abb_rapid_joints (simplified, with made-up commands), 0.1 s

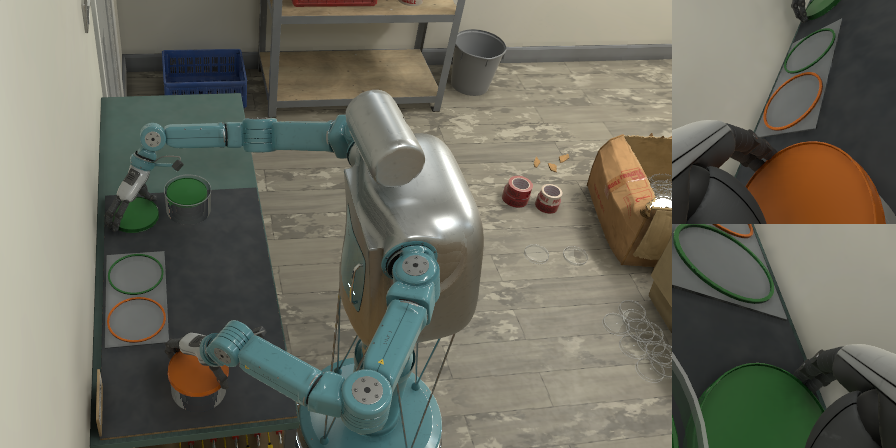R joints 73 34 -48 42 84 -65 -50, 664 -332 16, 0 0 -100, 71 70 0, 96, tips 15 -29 113, 21 120 116, 4 121 117. L joints 87 62 -80 104 87 -53 -5, 531 244 90, 0 -1 -100, -70 71 -1, 96, tips 16 24 117, 21 -116 118, 4 -116 120. Torso joints 269. Base. Camera 567 1257 1515, -20 -69 -69, -98 19 10
T_ROB_R: MoveAbsJ [73.5,34.2,-48.2,42.3,84.2,-65.4,-50.4], v10, fine, tool0;
T_ROB_R: g_MoveTo 96.0;
T_ROB_R: Set_thumb [14.9,-28.6,113.1];
T_ROB_R: Set_index [20.8,119.8,115.5];
T_ROB_R: Set_middle [4.0,120.7,116.8];
T_ROB_L: MoveAbsJ [86.8,62.2,-80.5,104.3,87.3,-52.5,-4.8], v10, fine, tool0;
T_ROB_L: g_MoveTo 96.0;
T_ROB_L: Set_thumb [15.7,24.4,116.5];
T_ROB_L: Set_index [21.5,-116.5,118.5];
T_ROB_L: Set_middle [4.0,-115.6,120.3];
Set_torso [269.0];
Set_base [0.0,0.0,0.0];

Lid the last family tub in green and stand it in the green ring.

T_ROB_R: MoveAbsJ [73.4,33.9,-48.1,42.0,84.2,-65.2,-50.7], v20, fine, tool0;
T_ROB_R: Set_thumb [15.0,-24.5,116.5];
T_ROB_R: Set_index [21.4,115.0,119.1];
T_ROB_R: Set_middle [4.0,111.9,122.6];
T_ROB_L: MoveAbsJ [89.3,54.5,-79.7,100.0,85.3,-55.4,-0.7], v400, fine, tool0;
T_ROB_L: Set_thumb [14.1,5.8,122.5];
T_ROB_L: Set_index [19.7,-95.4,125.3];
T_ROB_L: Set_middle [4.9,-104.7,122.3];
Set_base [0.0,-0.2,0.0];
